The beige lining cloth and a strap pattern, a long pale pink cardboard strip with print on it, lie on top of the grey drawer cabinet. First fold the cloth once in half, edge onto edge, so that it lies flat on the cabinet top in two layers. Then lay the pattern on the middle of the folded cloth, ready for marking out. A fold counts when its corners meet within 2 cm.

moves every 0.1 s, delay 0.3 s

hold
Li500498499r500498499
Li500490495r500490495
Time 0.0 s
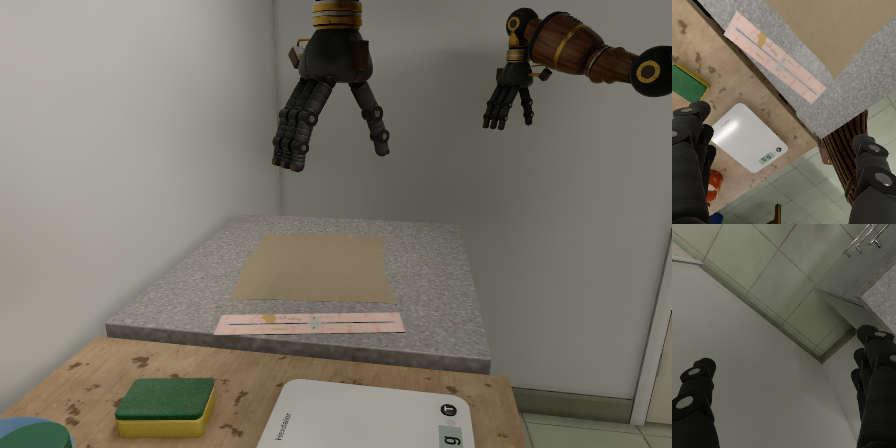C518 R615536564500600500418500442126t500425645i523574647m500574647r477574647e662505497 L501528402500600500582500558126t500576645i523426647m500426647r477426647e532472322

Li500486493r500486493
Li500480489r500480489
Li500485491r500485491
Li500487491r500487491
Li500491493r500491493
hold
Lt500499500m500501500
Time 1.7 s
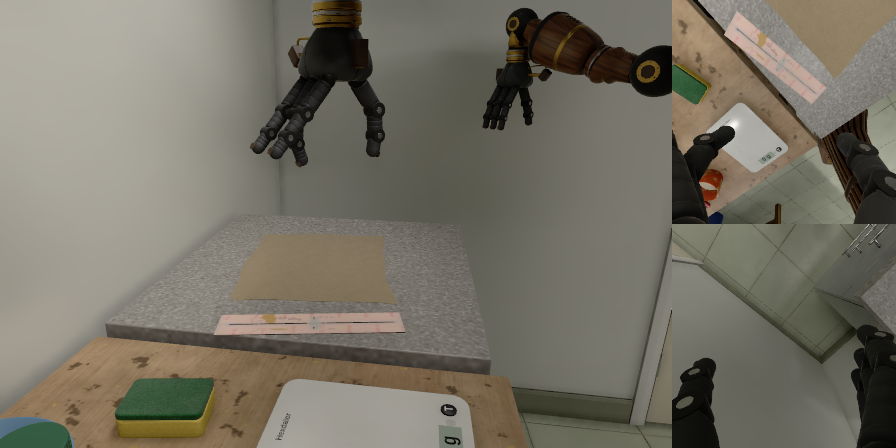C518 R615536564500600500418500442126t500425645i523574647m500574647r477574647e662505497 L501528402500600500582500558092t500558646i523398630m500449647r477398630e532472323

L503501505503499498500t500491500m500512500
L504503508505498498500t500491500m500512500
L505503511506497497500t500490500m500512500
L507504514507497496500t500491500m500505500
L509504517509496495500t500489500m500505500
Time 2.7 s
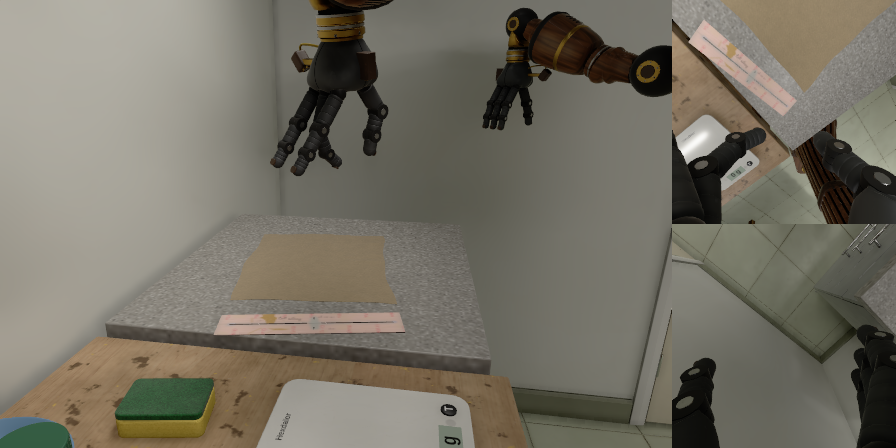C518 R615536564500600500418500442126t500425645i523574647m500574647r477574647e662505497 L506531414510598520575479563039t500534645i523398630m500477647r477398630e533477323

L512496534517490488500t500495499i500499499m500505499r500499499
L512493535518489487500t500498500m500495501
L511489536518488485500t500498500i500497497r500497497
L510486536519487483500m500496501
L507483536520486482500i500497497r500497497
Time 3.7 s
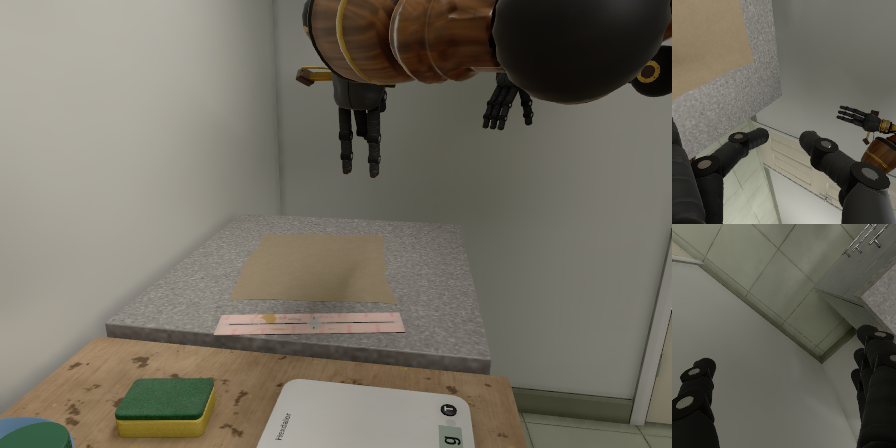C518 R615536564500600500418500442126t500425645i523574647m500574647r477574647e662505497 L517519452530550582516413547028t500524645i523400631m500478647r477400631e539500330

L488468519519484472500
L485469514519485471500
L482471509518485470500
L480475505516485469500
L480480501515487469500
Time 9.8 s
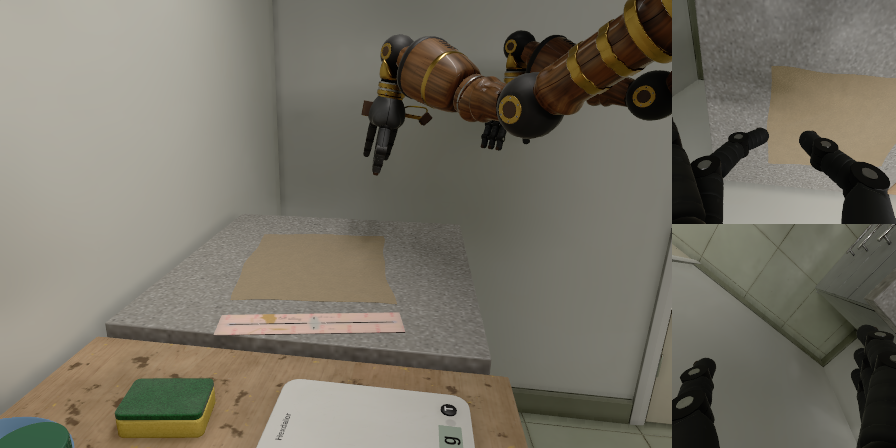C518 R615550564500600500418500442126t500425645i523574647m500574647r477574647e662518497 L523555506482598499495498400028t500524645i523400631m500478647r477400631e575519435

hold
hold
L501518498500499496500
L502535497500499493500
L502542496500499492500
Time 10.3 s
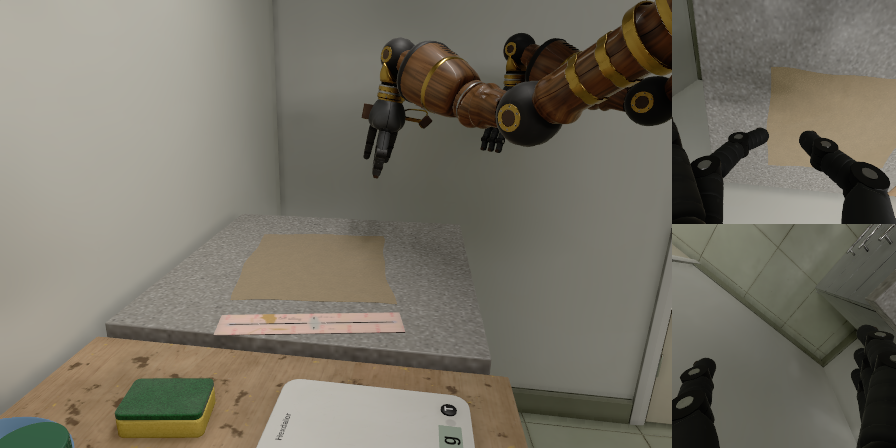C518 R615550564500600500418500442126t500425645i523574647m500574647r477574647e662519497 L522555505482598499495498400028t500524645i523400631m500478647r477400631e575520435

L501540496500500492500
L502538496500500493500
L502533497500499494500
L501520498500499496500
L500505499
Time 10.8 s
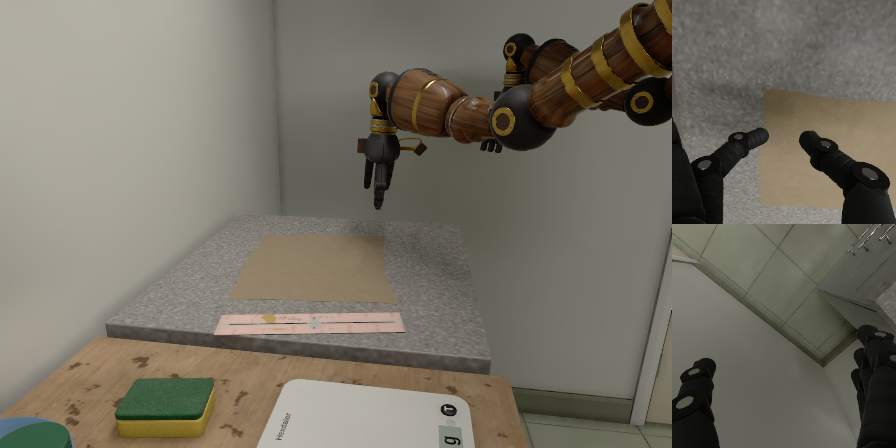C518 R615550564500600500418500442126t500425645i523574647m500574647r477574647e662519497 L524576504496600498496498400028t500524645i523400631m500478647r477400631e571521432

hold
hold
hold
hold
L500511501500501500500
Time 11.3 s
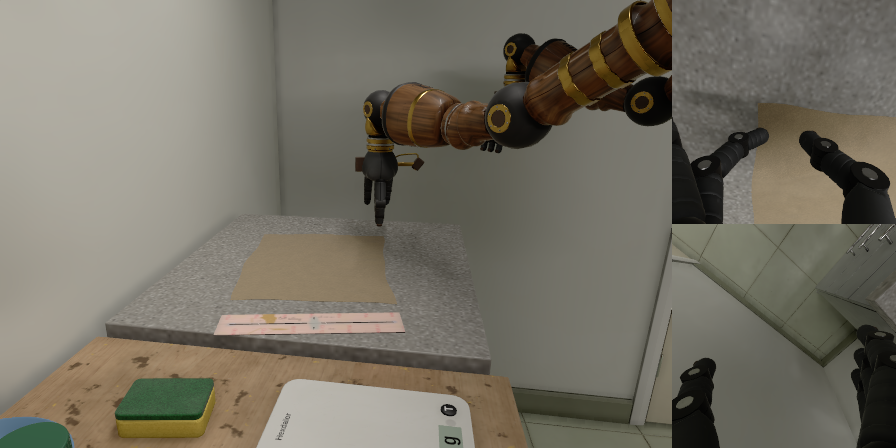C518 R615550564500600500418500442126t500425645i523574647m500574647r477574647e662519497 L524581503500600498497498400028t500524645i523400631m500478647r477400631e570520432

L500522501500502500500
L500522500
L500517500
L500512500
L500508500
hold
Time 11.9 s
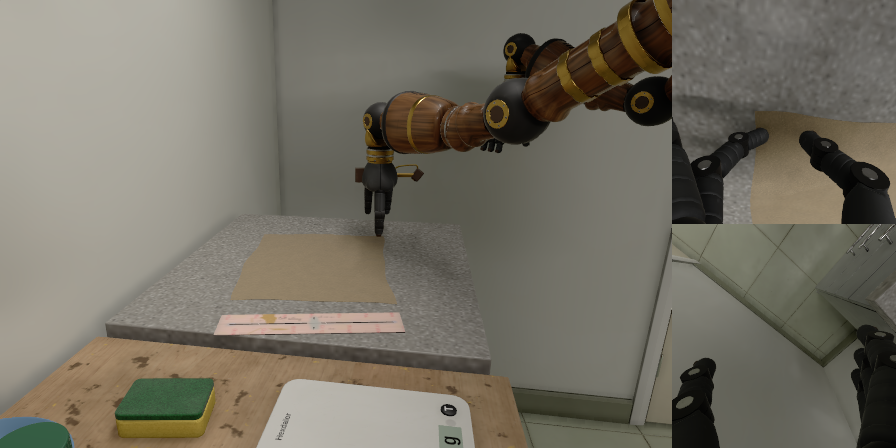C518 R615550564500600500418500442126t500425645i523574647m500574647r477574647e662519497 L524590503500600497495497400028t500524645i523400631m500478647r477400631e569518433

L501502499
hold
hold
L500503499
L500504499
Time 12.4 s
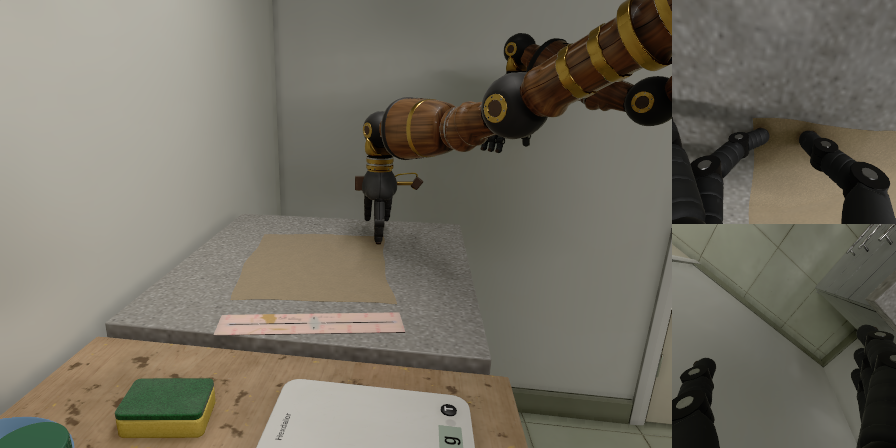C518 R615550564500600500418500442126t500425645i523574647m500574647r477574647e662519497 L524592504500600498495498400027t500524645i523400631m500478646r477400631e569517433

hold
R500500500 Lm500498501
hold
hold
Lt500500501
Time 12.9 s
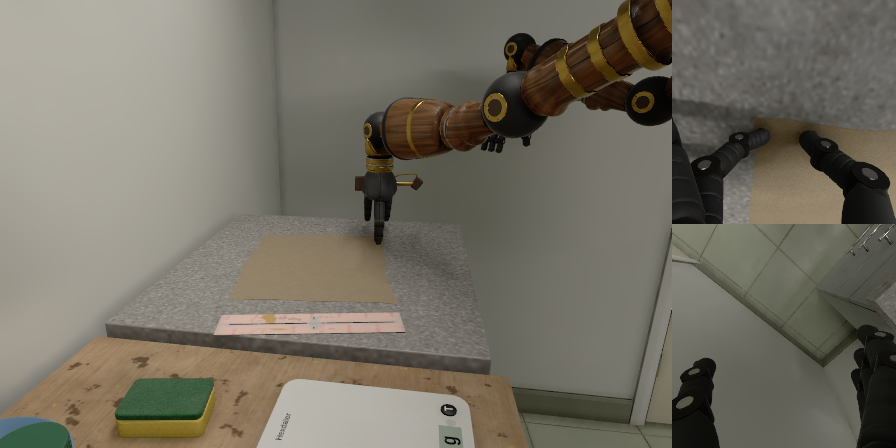C518 R615550564500600500418500442126t500425645i523574647m500574647r477574647e662519497 L524592504500600498495498400027t500524645i523400631m500479646r477400631e568517434

Lt500497500i500498498m500502501r500498498
Lt500496500m500503501
Lt500495500m500504501
Lt500495500i500497497m500504500r500497497
L501504498t500496500m500504500
Lt500496500m500504500
L501504499t500496501
Lt500496501m500503501
Lt500496500m500503501
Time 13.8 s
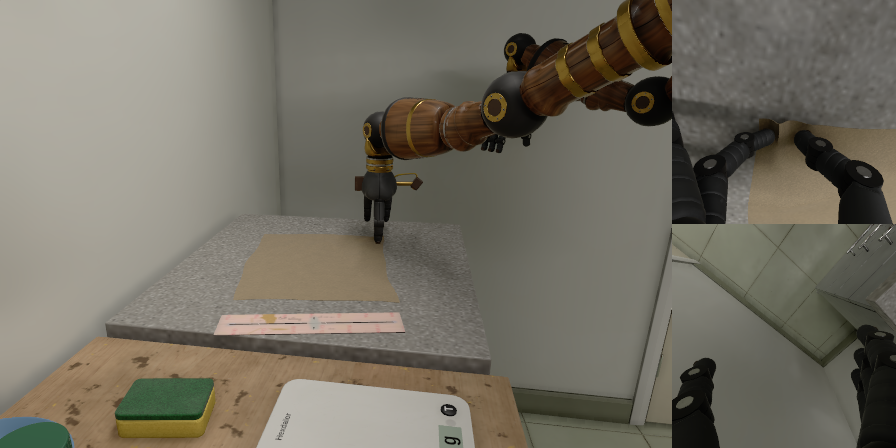C518 R615550564500600500418500442126t500425645i523574647m500574647r477574647e662519497 L524592504500600498495498400015t500518645i523401632m500485646r477401632e568517434

Lt500495500m500504501
Lt500495500m500504500
Lt500495500m500504500
Lt500496500m500504500
Lt500498500m500504500
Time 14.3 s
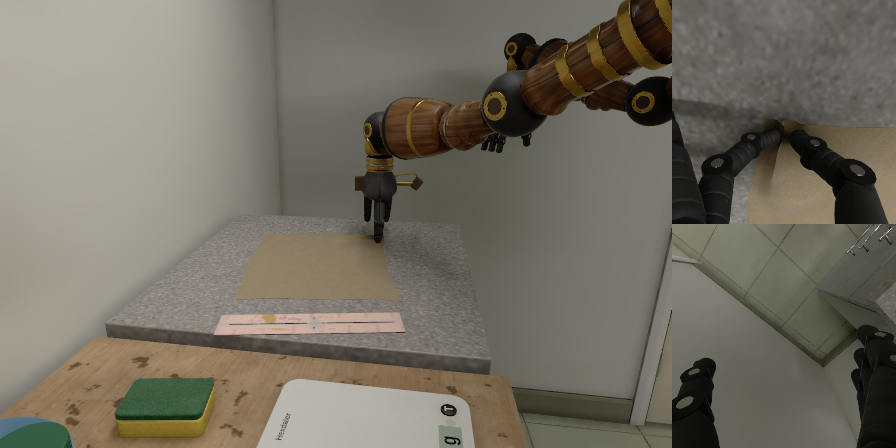C518 R615550564500600500418500442126t500425645i523574647m500574647r477574647e662519497 L524592504500600498495498400004t500513645i523401632m500491646r477401632e568516434

Lt500501500m500505500
Lt500497499i500497497m500504498r500497497
Lt500493497i500500499m500509496r500500499
Li500503502r500503502
Li500504503r500504503
Li500503502r500503502
hold
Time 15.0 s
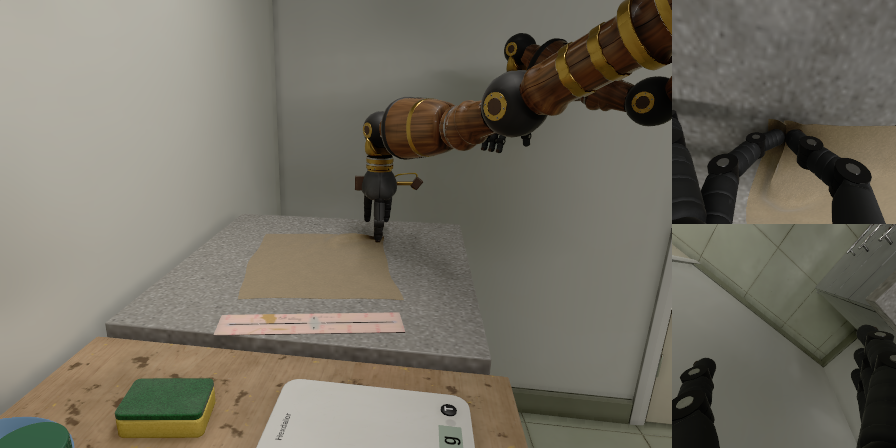C518 R615550564500600500418500442126t500425645i523574647m500574647r477574647e662519497 L524592504500600498495498400000t500511645i523405635m500493647r477405635e568516434

Li500499499r500499499
hold
Li500497498r500497498
hold
L501503498
L501493497500498500500
L501481496501497500500
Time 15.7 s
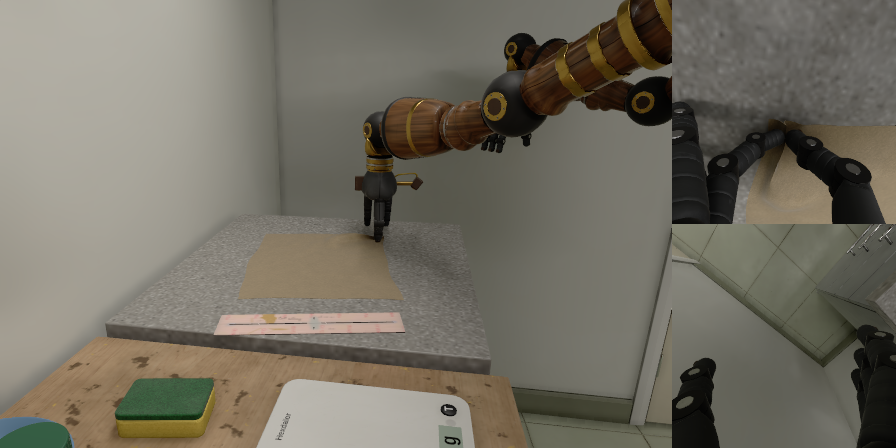C518 R615550564500600500418500442126t500425645i523574647m500574647r477574647e662519497 L524592504500600498495498400000t500511645i523412641m500493647r477412641e568516434

L501468492502497500500
L502463487502496499500
L502464480503497499500
L500468474504499500500
L499475467506500500500
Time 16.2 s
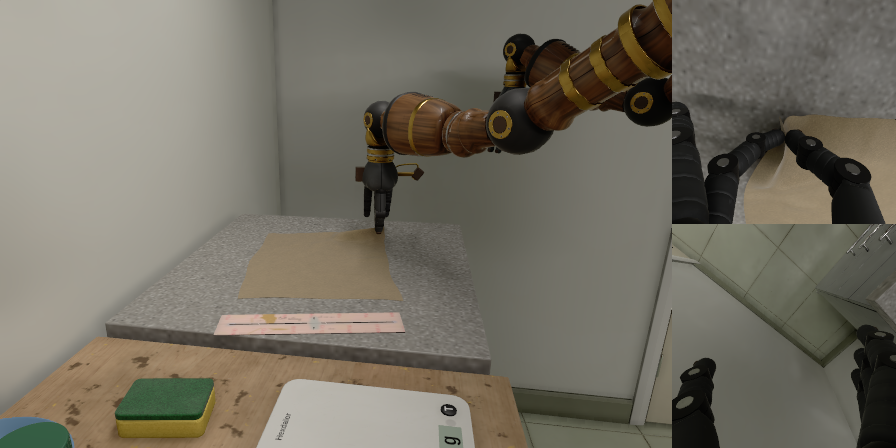C518 R615550564500600500418500442126t500425645i523574647m500574647r477574647e662519497 L524583501500600500499500400000t500510645i523410640m500493647r477410640e571526428

L500480463508500499500
L500486458510500499500
L500491454511500500500
L500497451510500500500
L500503451507500499500
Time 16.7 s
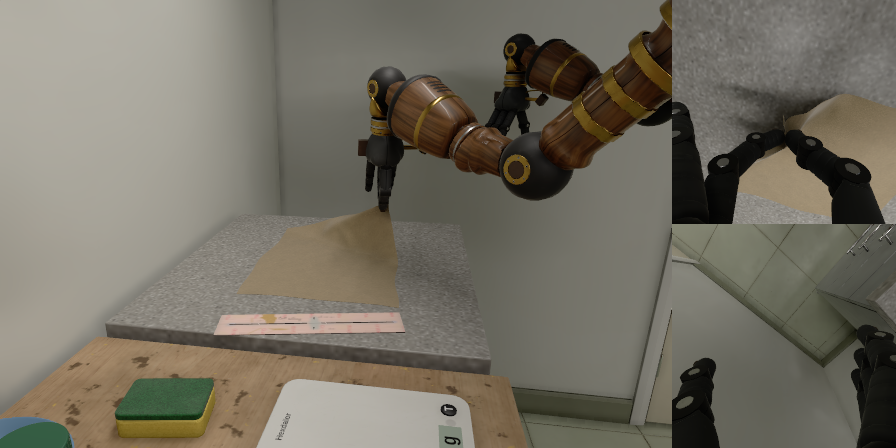C518 R615550564500600500418500442126t500425645i523574647m500574647r477574647e662519497 L525568485500599513501513401000t500510645i523410640m500493647r477410640e571542409

L500511453
L500518456497500499500
L501518465494500500500
L501509482
L500502496
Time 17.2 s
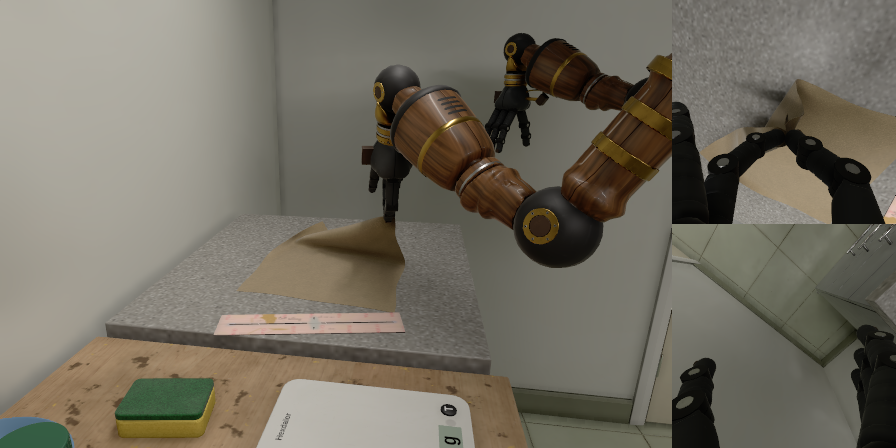C518 R615550564500600500418500442126t500425645i523574647m500574647r477574647e662519497 L525570459500597525501525403000t500510645i523410640m500493647r477410640e566550377

hold
hold
hold
hold
hold
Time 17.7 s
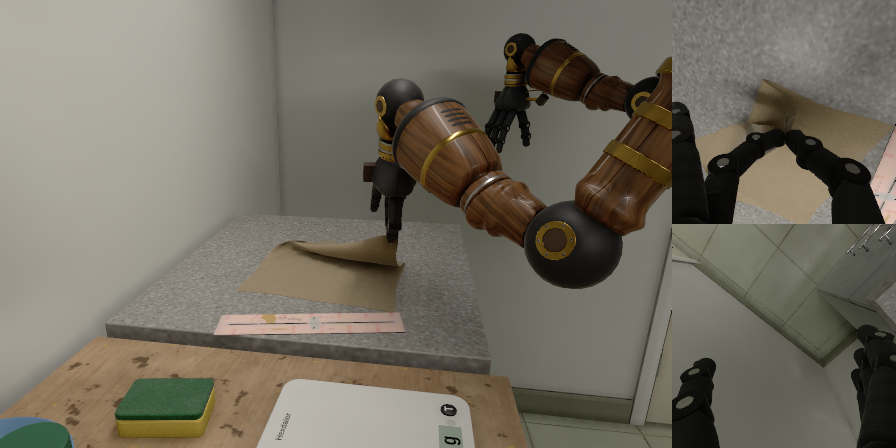C518 R615550564500600500418500442126t500425645i523574647m500574647r477574647e662519497 L525573452500598521501521402000t500510645i523410640m500493647r477410640e566551373

hold
hold
hold
hold
hold
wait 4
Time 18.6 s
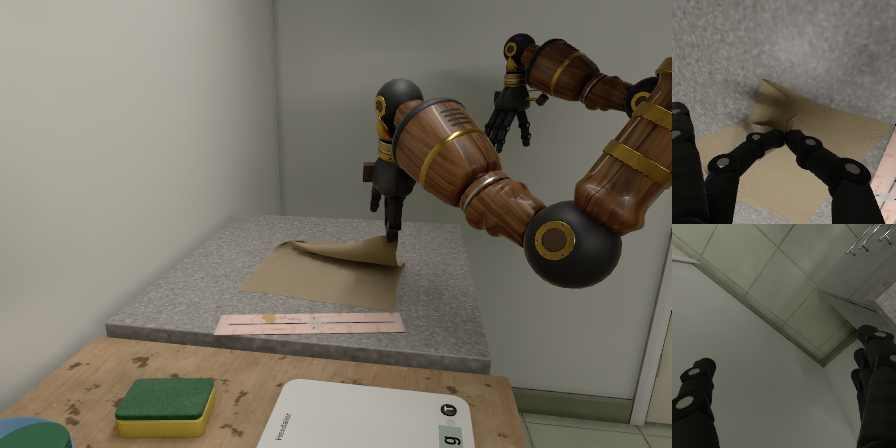C518 R615550564500600500418500442126t500425645i523574647m500574647r477574647e662519497 L525573452500598521501521402000t500510645i523410640m500493647r477410640e566551373

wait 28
L500507486
L500514472
L500518467
L501519468500501499500
L501521473500503499500
L500521479500505500500
L500519483500506500500
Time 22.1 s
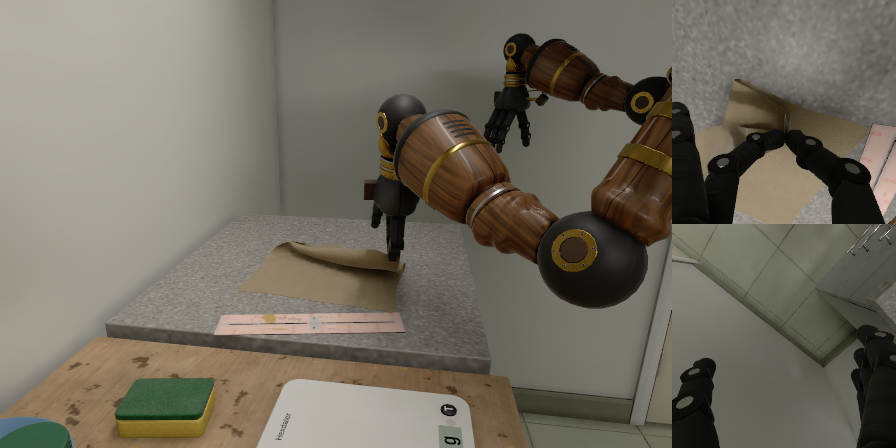C518 R615550564500600500418500442126t500425645i523574647m500574647r477574647e662519497 L525581439500598521501521402000t500510645i523410640m500493647r477410640e565549355

L500516486500506500500t500494498
L500509492t500497499i500496497m500504498r500496497
Lt500502499i500492494m500497499r500492494
Lt500506500i500487490m500493500r500487490
Lt500507500m500492500
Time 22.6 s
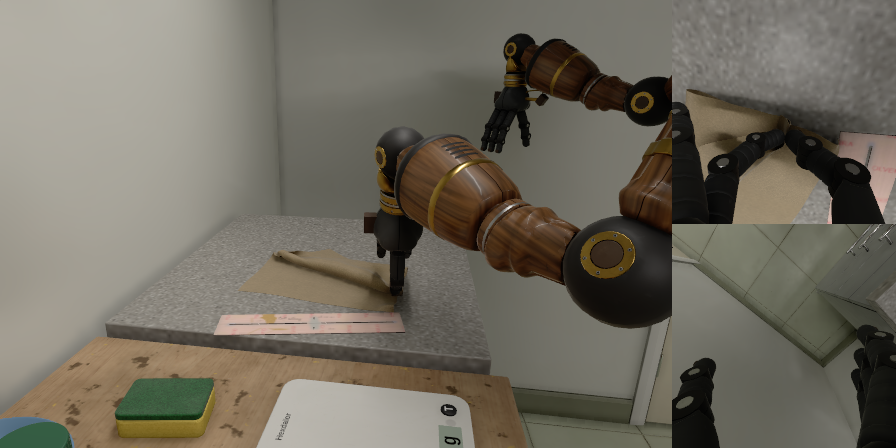C518 R615550564500600500418500442126t500425645i523574647m500574647r477574647e662519497 L525590431502598521492521403000t500510645i523410639m500493647r477410639e565546344

Li500493494
Lm500497500
Lt500501500i500497497r500497497
L500498500t500505500i500498498m500496500
L500489500t500507500m500493500
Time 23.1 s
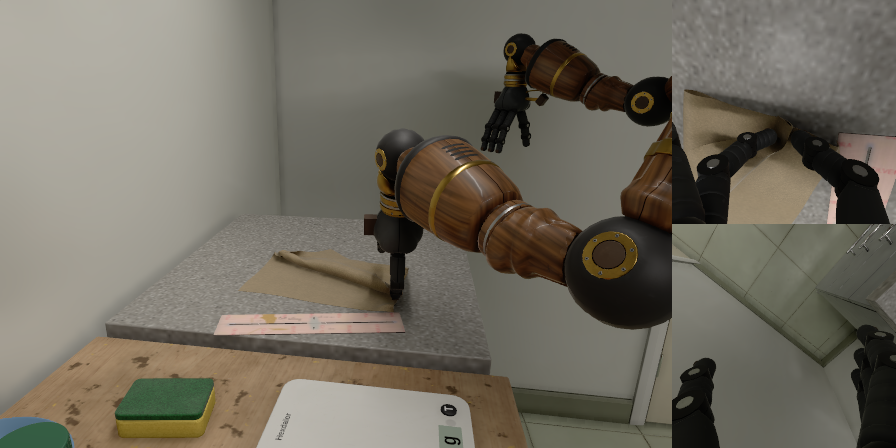C518 R615550564500600500418500442126t500425645i523574647m500574647r477574647e662519497 L525590431502598521492521402014t500517645i523399631m500485646r477399631e565546344

L499480502500502500500i500497497r500497497
L493480516498512502500i500497497
L488483531497523503500
L486486539496527503500
L486488541496528504500
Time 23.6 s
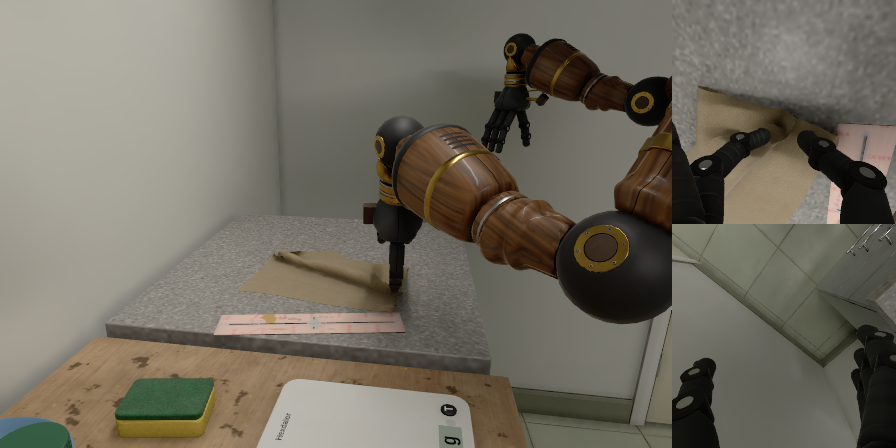C518 R615550564500600500418500442126t500425645i523574647m500574647r477574647e662519497 L524584433502598519484520403026t500523645i523399631m500479646r477400631e562546349

L486489540496528504500
L486491538496528504500
L486495537496528504500
L486498538496528504500
L486501539497528505500
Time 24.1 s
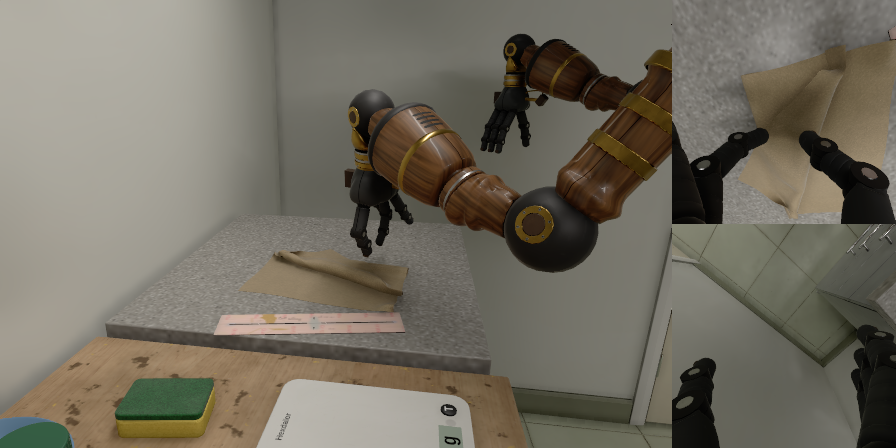C518 R615550564500600500418500442126t500425645i523574647m500574647r477574647e662519497 L516578455504599510436511424028t500524645i523399631m500478646r477400631e562546384

L486503539497528505500
L486505537496528504500
L487505534497525504500
L492504521499515503500
L497501506500505502500
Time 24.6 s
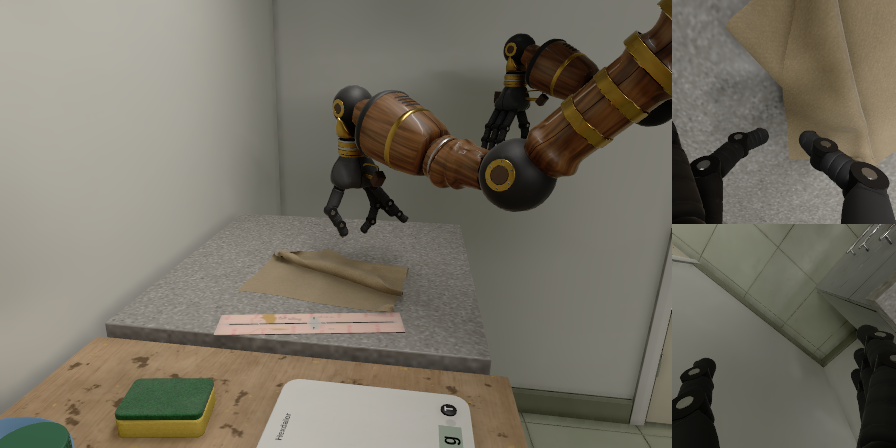C518 R615550564500600500418500442126t500425645i523574647m500574647r477574647e662520497 L508579476501600501405501468028t500524645i523399631m500478646r477400631e561534411

L500500499
hold
hold
hold
L492504501502493501500
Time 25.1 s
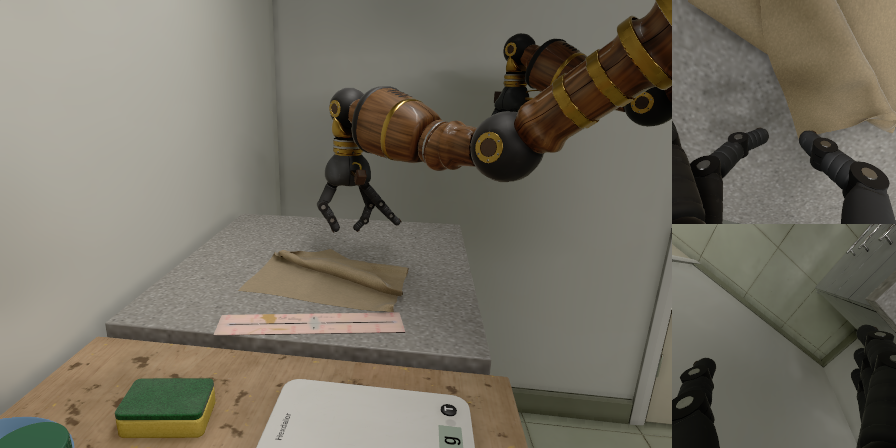C518 R615550564500600500418500442126t500425645i523574647m500574647r477574647e662519497 L506579481498600499402498481028t500524645i523399631m500478646r477400631e561530416

L484508501503486501500
L482509500503484501500
L482509500504483502500
L482509500504483502500
L484507501504485501500
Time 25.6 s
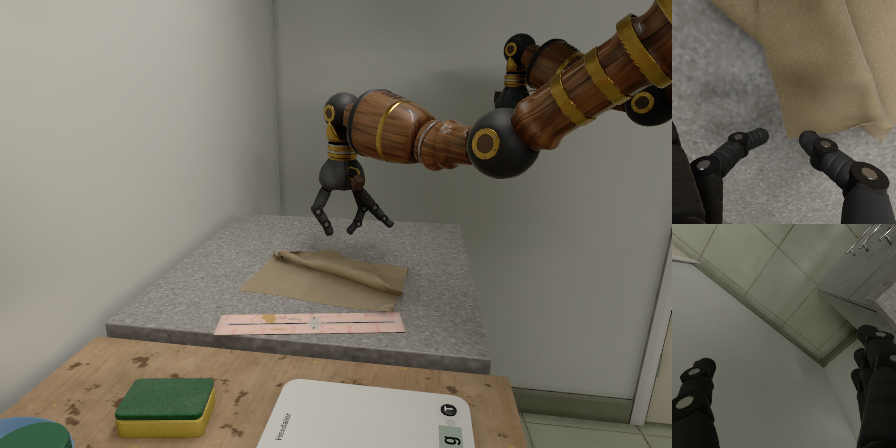C518 R615550564500600500418500442126t500425645i523574647m500574647r477574647e662519497 L499583482496600503407498462028t500524645i523399631m500478646r477400631e558528416

L490504501502491501500
hold
hold
hold
hold
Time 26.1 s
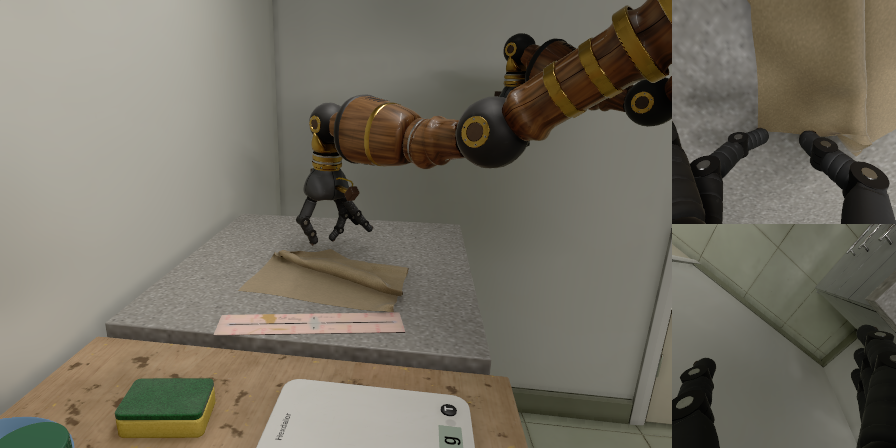C518 R615550564500600500418500442126t500425645i523574647m500574647r477574647e662519497 L493586482494600506416498446028t500524645i523399631m500478646r477400631e555525416

hold
L501504498501504500500
L501508497501507500500
L501512497500505500500
L501514499
L501512500
L500508500
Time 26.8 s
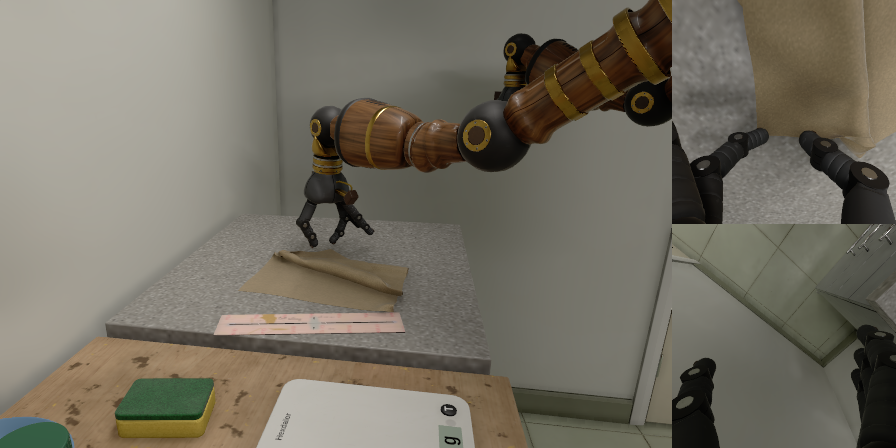C518 R615550564500600500418500442126t500425645i523574647m500574647r477574647e662519497 L494589481494600507412498452028t500524645i523399631m500478646r477400631e556526415

L500504500
Lm500499501
hold
Lt500496500i500498498m500502501r500497498
Lm500503501
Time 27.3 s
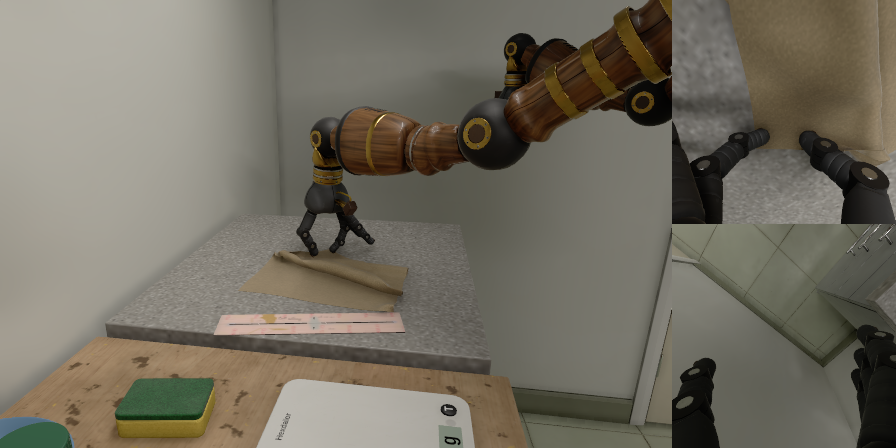C518 R615550564500600500418500442126t500425645i523574647m500574647r477574647e662519497 L494592482494600507412498452027t500524645i523399631m500479646r477400631e555525416

Lt500496500m500503501
Lt500496500m500503501
Lt500496500m500503500
Lt500496500m500504500
Lt500496501m500503501
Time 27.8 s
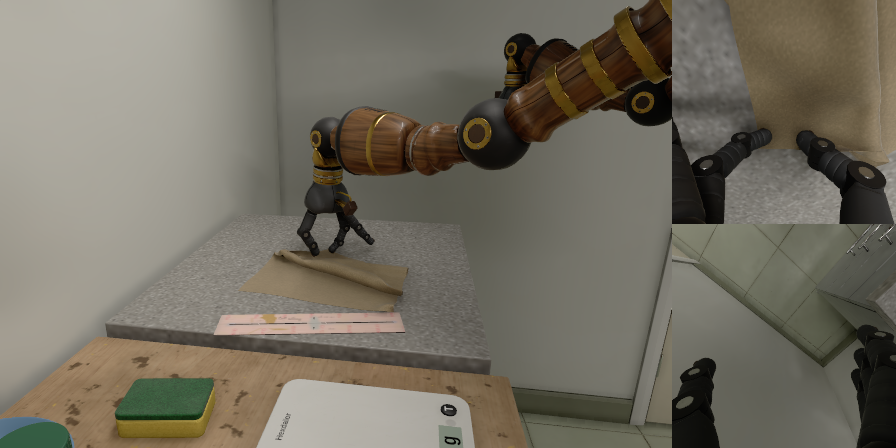C518 R615550564500600500418500442126t500425645i523574647m500574647r477574647e662519497 L494592482494600507412498452019t500520645i523400632m500482646r477398629e556525416

Lt500496500m500503501
Lt500495500m500503501
Lt500495500m500504500
Lt500495500m500504500
Lt500495500m500504500
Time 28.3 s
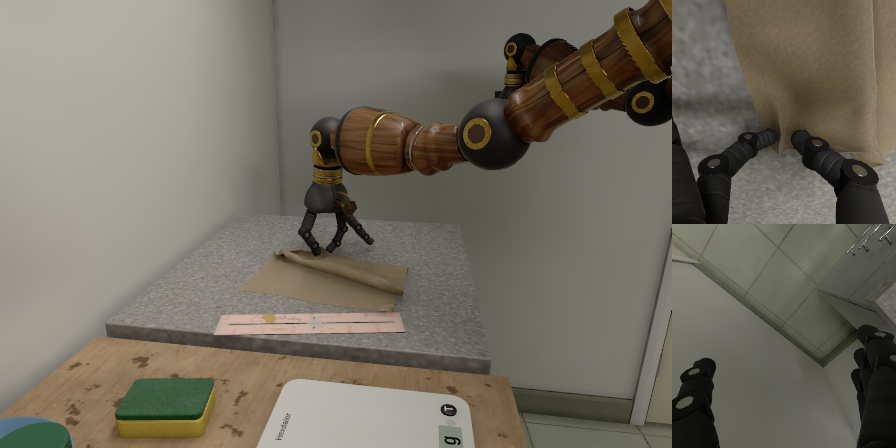C518 R615550564500600500418500442126t500425645i523574647m500574647r477574647e662519497 L494592482494600507412498452008t500514645i523400632m500488646r477397629e556525416

Lt500495500m500504500
Lt500495500m500504500
Lt500495500m500505500
Lt500499500
Lt500496498m500504498
Lt500492497i500500499m500510496r500504504
Li500503503r500506505
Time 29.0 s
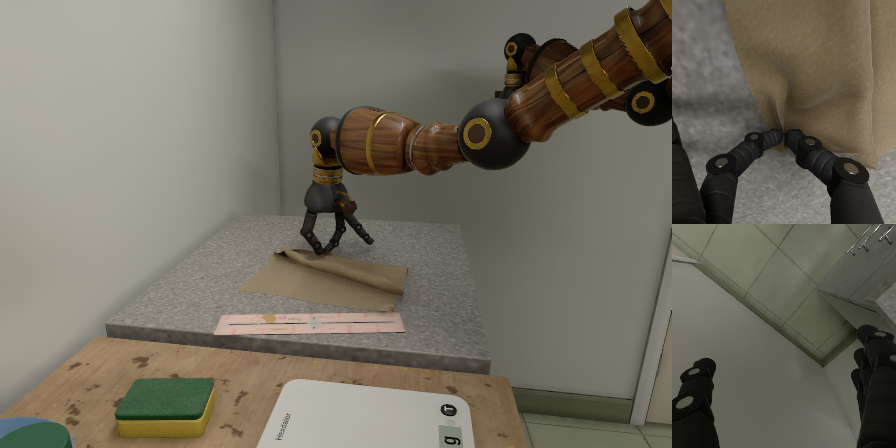C518 R615550564500600500418500442126t500425645i523574647m500574647r477574647e662519497 L494592482494600507412498452001t500510646i523400632m500492647r477397629e556525416

Li500505504m500510496r500506505
Lt500492497i500504503r500506505
Li500504503r500506505
Li500504503r500507505
Li500504503r500504503
hold
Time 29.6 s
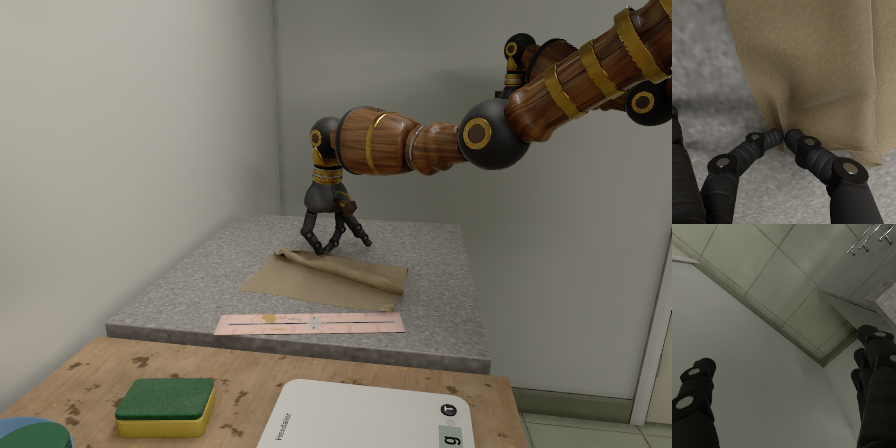C518 R615550564500600500418500442126t500425645i523574647m500574647r477574647e662519497 L494592482494600507412498452000t500510646i523406636m500492647r477404635e556525416

L501503499i500501500r500501501
L500494499498498498500r500501500
L499483498497496497500
L496471497496494496500i500504502r500499499
L494465493496492495500i500506504
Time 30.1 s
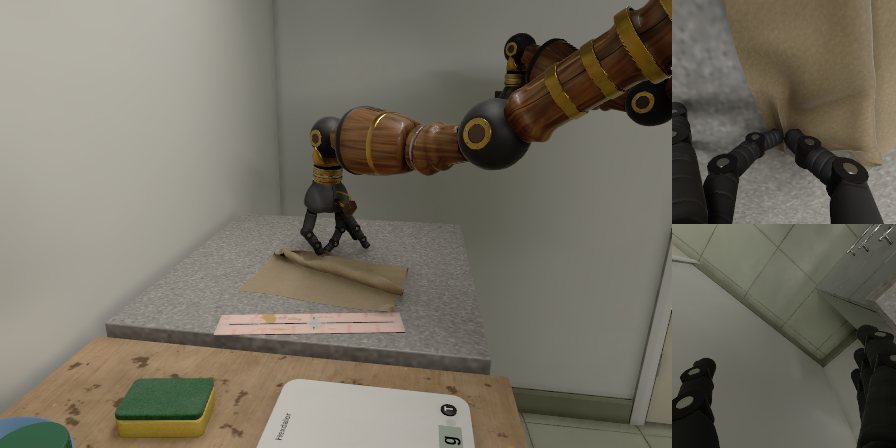C518 R615550564500600500418500442126t500425645i523574647m500574647r477574647e662519497 L494592481494600506413498452000t500510646i523410639m500492647r477409639e555525416

L489464486499490494500i500506504
L484467480503489493500i500504502
L481474478506488493500i500501500
L481482477506487493500i500501500
L481489476504486495500i500501500
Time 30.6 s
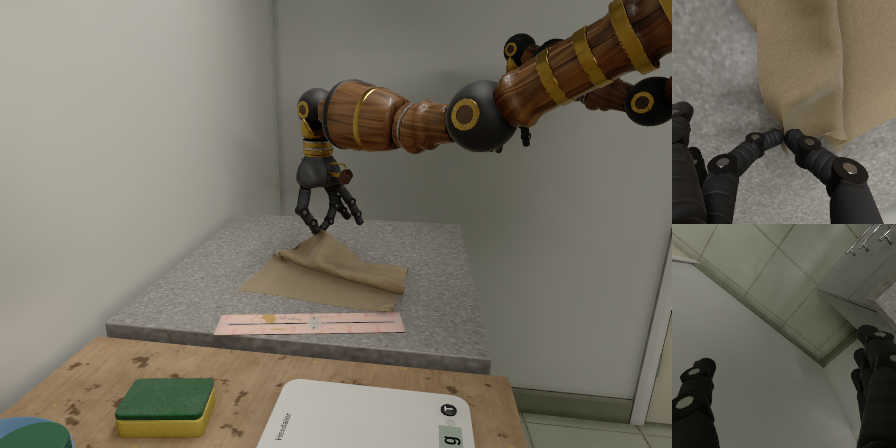C518 R615550564500600500418500442126t500425645i523574647m500574647r477574647e662519497 L490576477503600502421504439000t500510646i523415642m500492647r477413641e548518414

L480492476503486497500
L480499475501485498500
L479504474500485500500
L480511474502485499500
L481515476505487497500
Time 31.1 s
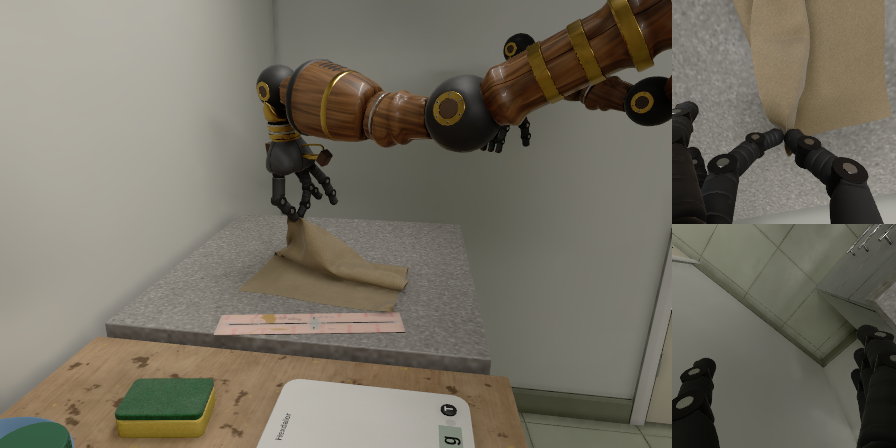C518 R615550564500600500418500442126t500425645i523574647m500574647r477574647e662519497 L479568464510599512440516422000t500509646i523418643m500492647r477413641e540517403

L488510486504492498500
L497503495
hold
hold
hold
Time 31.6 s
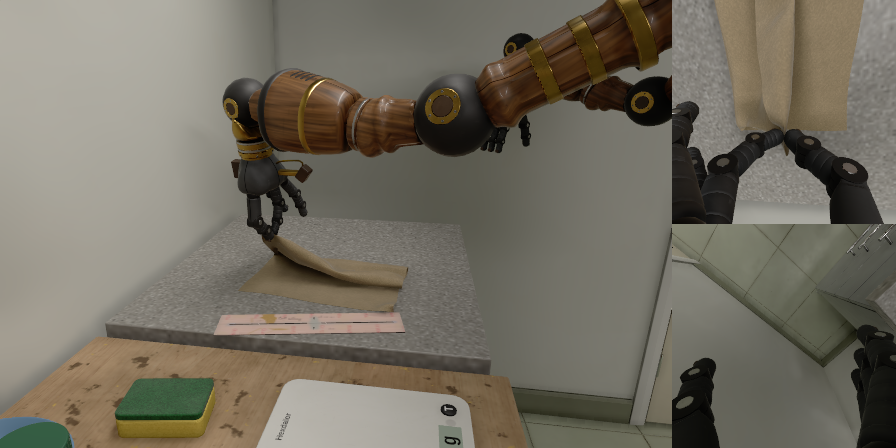C518 R615550564500600500418500442126t500425645i523574647m500574647r477574647e662519497 L470573453509598519459521411000t500509646i523418643m500492647r477413641e537517396

hold
L494512493500496500500
L489523487500493500500
L490527488500493500500
L493527492500495501500
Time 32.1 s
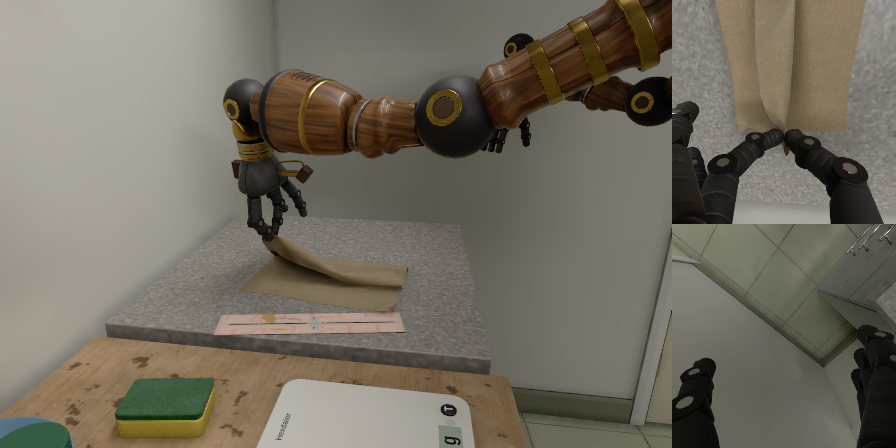C518 R615550564500600500418500442126t500425645i523574647m500574647r477574647e662519497 L470574453509598519459521411000t500509646i523418643m500492647r477413641e537517395

L496525495
L498519497500499500500
L499510499500499500500t500496498i500495497m500506497r500492495
Lt500502499i500488493m500498499r500488491
Lt500507499i500482489m500494499
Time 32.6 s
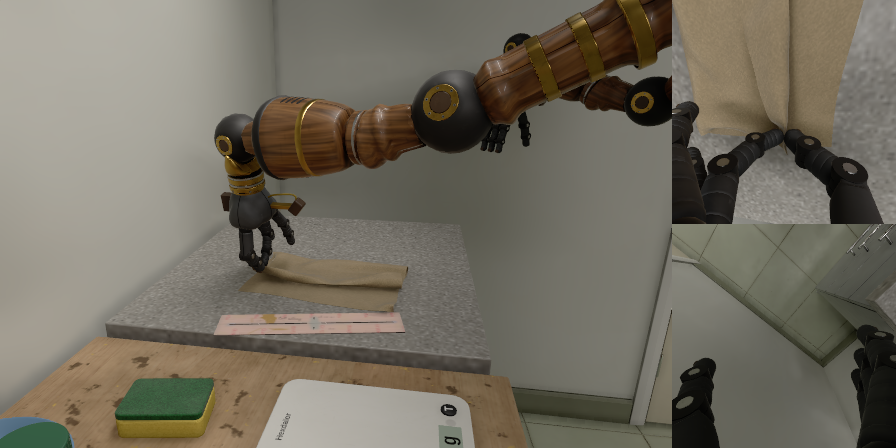C518 R615550564500600500418500442126t500425645i523574647m500574647r477574647e662519497 L466588448507598520468521408000t500509646i523418643m500492647r477413641e535514397

Lt500508500i500485490m500493500
Lt500506500i500490492
Li500496496r500496497
Lr500496497
L500498499t500504500i500497497m500496500r500496497
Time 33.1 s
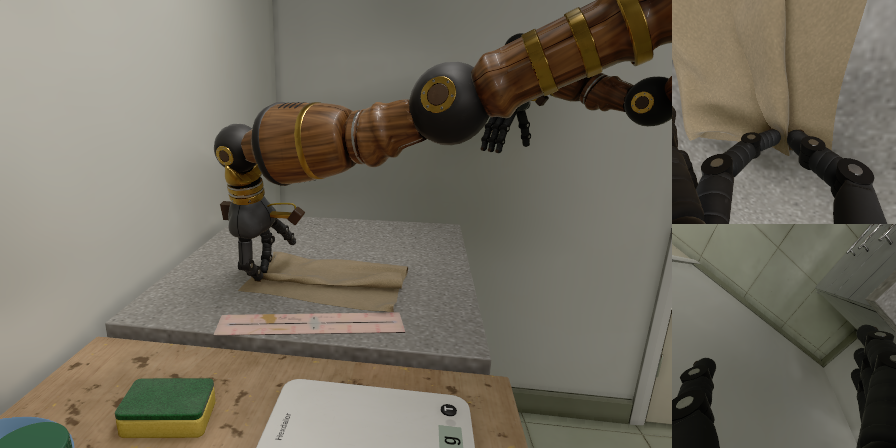C518 R615550564500600500418500442126t500425645i523574647m500574647r477574647e662519497 L466590448507598520468521407010t500515645i523400631m500487646r477404635e535514398

L500489499t500507500i500496496m500493500r500496496
L502480500500502500500t500504500i500496496m500496500
L509482501499512502500t500510500i500496496m500490500
L518489501499523503500t500517500m500484500
L522493501499528503500t500524500i500496496m500477500
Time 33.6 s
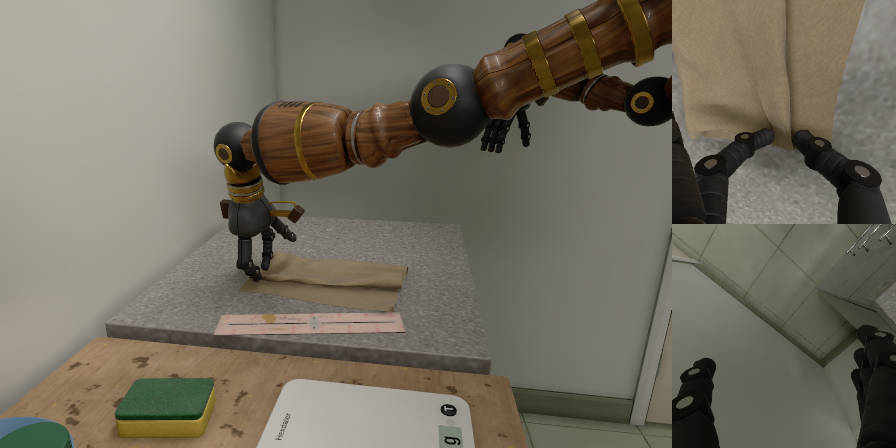C518 R615550564500600500418500442126t500425645i523574647m500574647r477574647e662519497 L465587448507598520468521408022t500520645i523401632m500481647r477400631e536516395

L522493501498529503500t500527500m500473500
L521494502498529503500t500529500m500472500
L521495502498529503500t500530499m500472499
L522496501498529503500t500519500
L522497501498529503500t500512499i500496496
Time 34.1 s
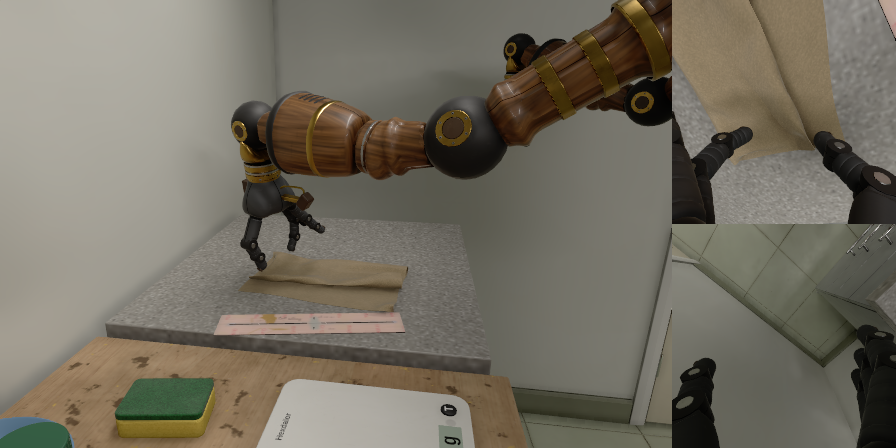C518 R615550564500600500418500442126t500425645i523574647m500574647r477574647e662519497 L475581449508599513429515431074t500546646i523401632m500454647r477398629e541525391

L521499501498529503500t500507499m500496500
L521500502498528503500t500505499
L522501502498528503500t500503499i500496496
L522502501498529503500t500501500
L522503501498529503500
